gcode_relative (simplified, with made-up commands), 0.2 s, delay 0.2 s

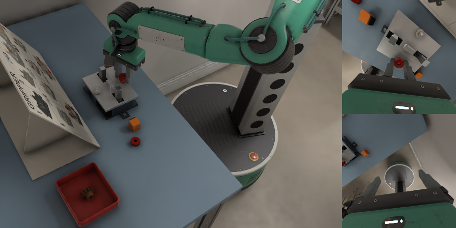R 495 -81 217, 0 0 -100, 0 -100 0, 110. L 548 204 71, 0 0 -100, 71 -70 0, 26. Base. Camera 692 951 889, -24 -57 -79, -96 24 12

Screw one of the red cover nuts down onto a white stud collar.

T2 G91 G1 X-1.6 Y-0.3 Z-1.1 A-0.3 B0.3 C5.2 S0.0
